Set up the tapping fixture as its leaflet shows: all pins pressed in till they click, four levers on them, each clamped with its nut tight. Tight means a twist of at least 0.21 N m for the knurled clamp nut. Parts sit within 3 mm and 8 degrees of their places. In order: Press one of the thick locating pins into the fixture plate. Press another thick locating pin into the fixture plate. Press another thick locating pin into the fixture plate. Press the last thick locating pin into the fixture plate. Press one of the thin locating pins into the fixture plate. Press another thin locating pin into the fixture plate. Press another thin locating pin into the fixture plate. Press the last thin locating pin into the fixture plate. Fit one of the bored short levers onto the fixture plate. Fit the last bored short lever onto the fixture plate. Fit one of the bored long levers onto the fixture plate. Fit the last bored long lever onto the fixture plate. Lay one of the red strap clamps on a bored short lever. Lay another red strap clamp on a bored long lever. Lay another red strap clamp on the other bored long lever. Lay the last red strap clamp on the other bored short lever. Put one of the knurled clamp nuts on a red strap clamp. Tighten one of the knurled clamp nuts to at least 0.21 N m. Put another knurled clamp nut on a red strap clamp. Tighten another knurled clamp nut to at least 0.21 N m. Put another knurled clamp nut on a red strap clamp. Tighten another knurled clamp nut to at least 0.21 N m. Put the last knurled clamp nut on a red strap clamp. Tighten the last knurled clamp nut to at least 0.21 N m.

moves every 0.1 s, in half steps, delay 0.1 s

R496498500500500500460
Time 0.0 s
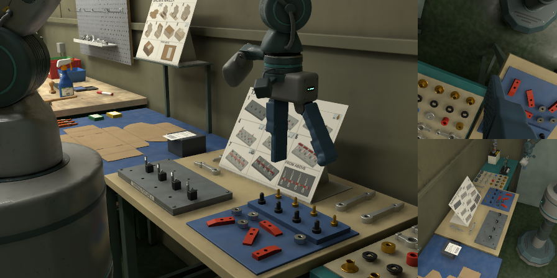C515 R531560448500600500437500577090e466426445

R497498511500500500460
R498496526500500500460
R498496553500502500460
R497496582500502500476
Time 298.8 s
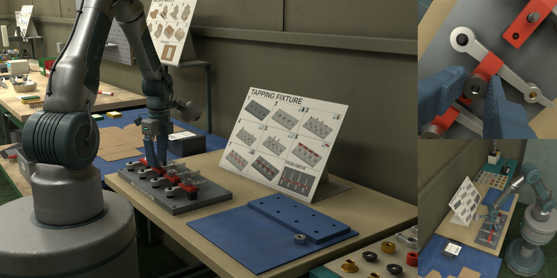C515 R459617610499600501566500575026e439479553

R505498484497624499500
R503498483497614499510
R501498488498572501509
R499498494498528501500
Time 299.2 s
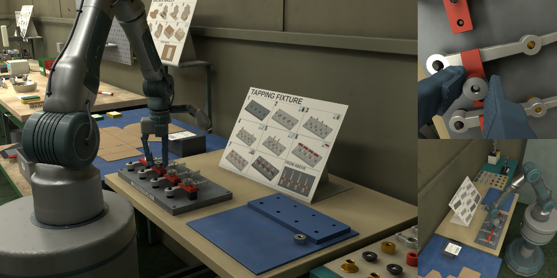C515 R461618607500600501600500497026e439478551

hold
hold
hold
R502494504500450500500
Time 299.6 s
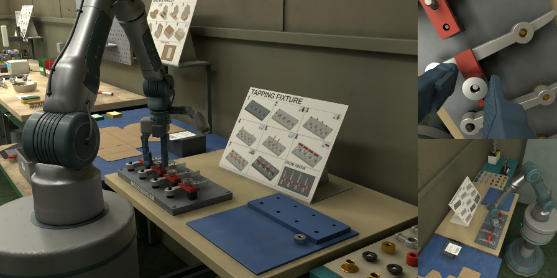C515 R461618607500600500599500485035e439478551

R503492510500400500500
R500494513500376500500
R496496513501376502500
R489496510503378501500
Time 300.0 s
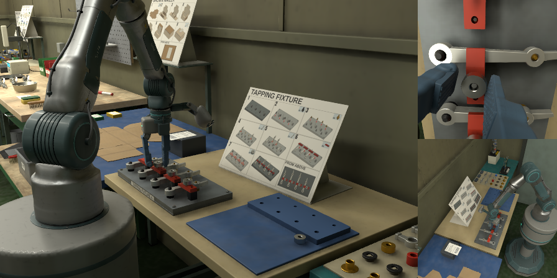C515 R461617609500600499591500541035e439479552

R486498507503378501500
R482498505502378499500
R483498502500378500500
R483496497501378502500
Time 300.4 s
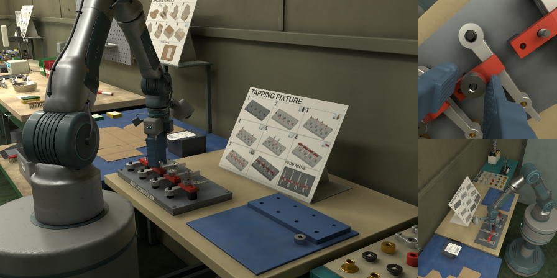C515 R458617611500600500525500597035e437479554

R483496493501376502500
R485498488501376502500
R486498487501378502500
R490496485501378502500
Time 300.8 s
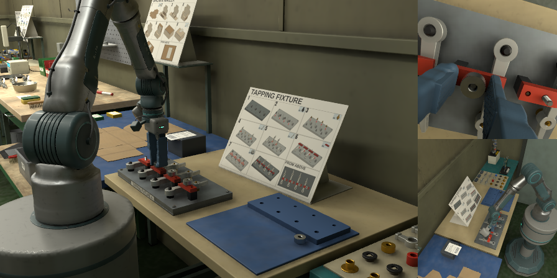C515 R455617610501600500439501579035e436478553

R493496481500378500500
R496498479500378500500
R499498480498378501500
R503498480498378501500
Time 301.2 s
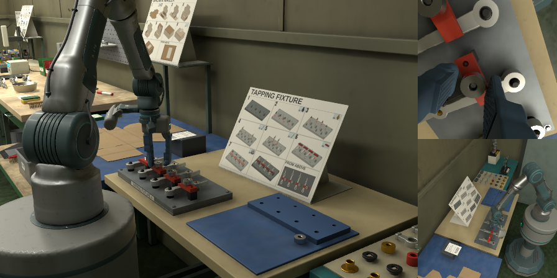C515 R453617607501600501400501502035e435477551

R509498482500378500500
R512498485500378500500
R513496486498378501500
R515496490500378500500
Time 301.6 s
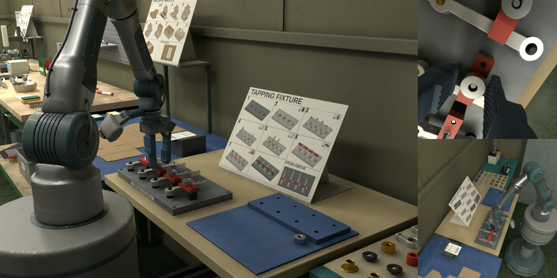C515 R455617604500600501435501424035e436476549

R517498494500378500500
R516498496499376498500
R514498502499376498500
R513498507502378499500
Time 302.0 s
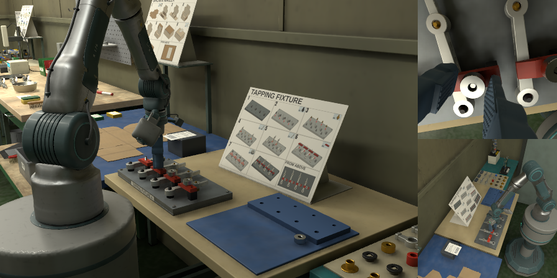C515 R458617603499600500519500402035e438476549

R510500511502386499465
R505500506502428499500
R500500500499472498500
hold
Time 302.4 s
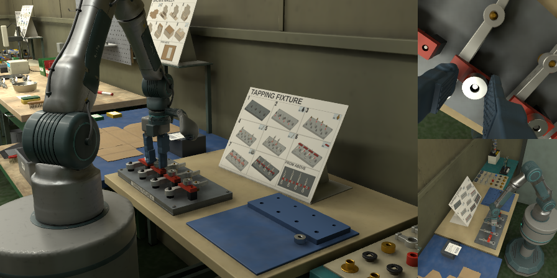C515 R460617605499600500582501442030e439477550

R500498496
hold
hold
R496498493500550500500
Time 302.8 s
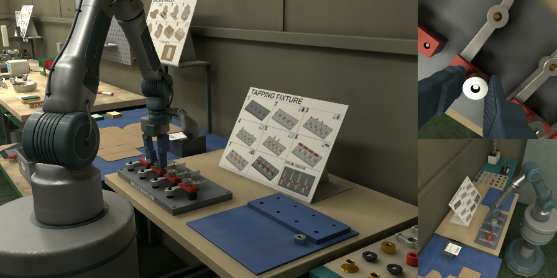C515 R460617605500600500583500444026e438477551

R490498489500600500500
R488498490500622500500
R486498491501622502500
R487498496501622502500
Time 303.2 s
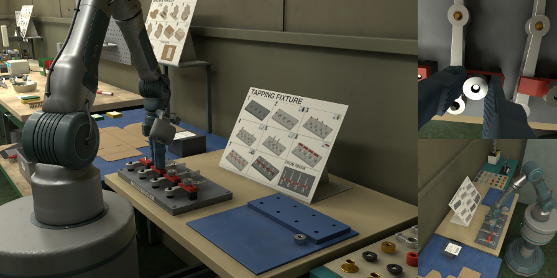C515 R458617604501600500518500402026e437477550

R486498498501624502500
R485498501501624502500
R487498505501622502500
R490498507503622501500
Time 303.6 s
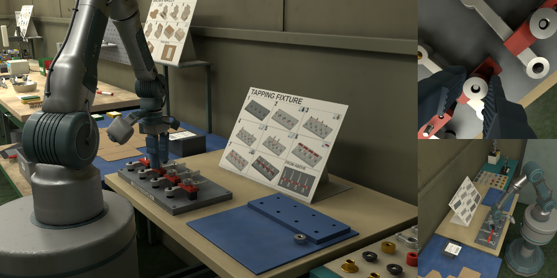C515 R455617604501600499442500418026e436477550

R491498509503622501500
R494498510503622501500
R497498513502622499500
R501498511502622499500
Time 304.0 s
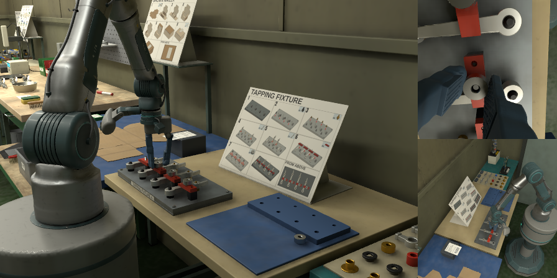C515 R454617607500600499400500493026e436477552

R504498512502622499500
R507498510502624499500
R511498508501624497500
R512498505501622497500
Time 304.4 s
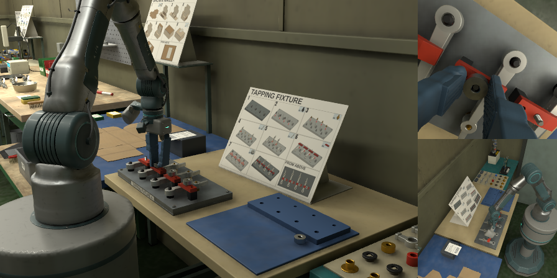C515 R455617609499600499433500574026e436478553

R513498503501622497500
R515498499500622496500
R513498495498622496500
R514498493499622498500
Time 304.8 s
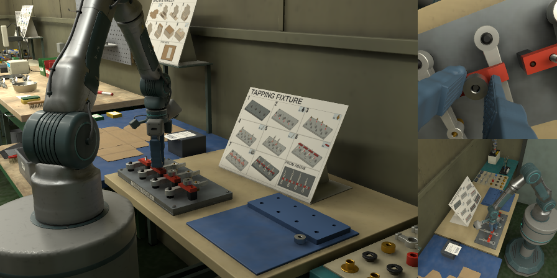C515 R458617610499600500516500599026e438479553

R512498489499622498500
R509498486497622499500
R508498485497622499500
R505498484497622499500
